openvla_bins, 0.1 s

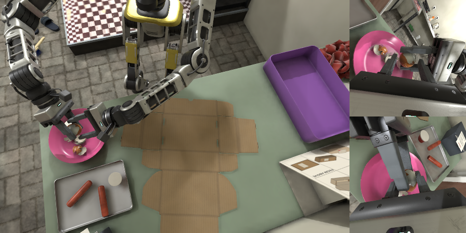R -340 51 625, 34 76 55, -3 60 -80, 40. L -328 41 618, -94 26 23, -33 -85 -41, 56. Base. Camera 1498, 4 -35 -94

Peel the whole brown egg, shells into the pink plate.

128 128 128 128 128 128 78 127 128 128 128 128 128 130 128 128 128
